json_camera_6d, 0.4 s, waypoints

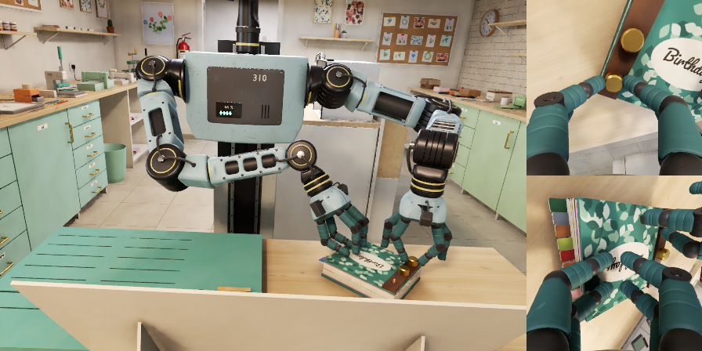R 189 151 761, 48 87 -10, 63 -42 -65, 7, tips 19 -9 129, 19 14 131, -19 14 131, -19 -9 129. L 308 158 738, -5 94 34, -93 -16 32, 16, tips 19 15 132, 19 -17 131, -19 -56 131, -19 56 131. Base. Camera 441, 4 -94 -33
{"right": {"position": [0.189, 0.151, 0.761], "rotation": [0.609, -0.241, 0.755, 0.635, -0.423, -0.647], "gripper": 0.007, "thumb": [0.019, -0.009, 0.129], "index": [0.019, 0.014, 0.131], "middle": [-0.019, 0.014, 0.131], "ring": [-0.019, -0.009, 0.129]}, "left": {"position": [0.308, 0.158, 0.738], "rotation": [-0.354, 0.300, -0.886, -0.934, -0.159, 0.319], "gripper": 0.016, "thumb": [0.019, 0.015, 0.132], "index": [0.019, -0.017, 0.131], "middle": [-0.019, -0.056, 0.131], "ring": [-0.019, 0.056, 0.131]}, "base": [0.000, 0.000, 0.000]}

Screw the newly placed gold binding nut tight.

{"right": {"position": [0.189, 0.155, 0.762], "rotation": [0.611, -0.238, 0.756, 0.636, -0.421, -0.646], "gripper": 0.012, "thumb": [0.019, -0.015, 0.131], "index": [0.019, 0.014, 0.131], "middle": [-0.019, 0.014, 0.131], "ring": [-0.019, -0.014, 0.130]}, "left": {"position": [0.319, 0.162, 0.729], "rotation": [-0.915, 0.099, -0.391, -0.401, -0.327, 0.856], "gripper": 0.002, "thumb": [0.018, 0.016, 0.129], "index": [0.019, -0.012, 0.131], "middle": [-0.019, -0.056, 0.131], "ring": [-0.019, 0.056, 0.131]}, "base": [0.000, 0.000, 0.000]}
